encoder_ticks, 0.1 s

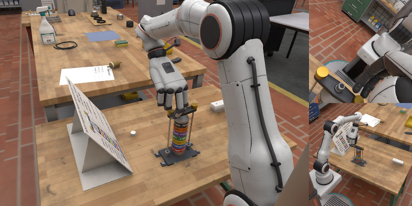R joints -3 26 85 -55 135 122, 520 -12 249, 0 1 -100, -98 -19 0, 30, tips 21 41 177, 34 92 178, 9 92 178, -14 57 94, -30 56 85. Torso joints 505. Base. Camera -100 295 725, 78 -30 -55, -34 -94 3
2012,2340,3012,1423,3584,3435,30,21,41,177,34,92,178,9,92,178,-14,57,94,-30,56,85,505,0,0,2048

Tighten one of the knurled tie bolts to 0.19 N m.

2013,2341,3011,1422,3585,3437,30,21,41,177,34,92,178,9,93,178,-14,58,94,-30,56,84,505,0,0,2048
